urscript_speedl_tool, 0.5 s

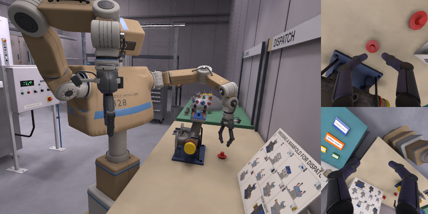R -136 170 506, 0 100 0, -35 0 94, 70, tips 0 -43 145, 0 43 146. L 384 424 1031, 0 100 0, 35 0 -94, 34, tips 0 26 146, 0 -25 147. Base. Camera 523, 1 22 98, 100 -4 0

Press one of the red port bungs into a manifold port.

speedl(in_tool([0.000, 0.000, 0.000, 0.00, 0.00, 0.00]), a=5) # right
rq_move(114) # right
set_thumb([0.000, 0.000, 0.000]) # right
set_index([0.000, 0.000, 0.000]) # right
speedl(in_tool([-0.007, -0.011, 0.024, 0.00, 0.00, 0.00]), a=5) # left
rq_move(187) # left
set_thumb([0.000, 0.000, 0.000]) # left
set_index([0.000, 0.000, 0.000]) # left
set_base([0.000, 0.000, 0.000])
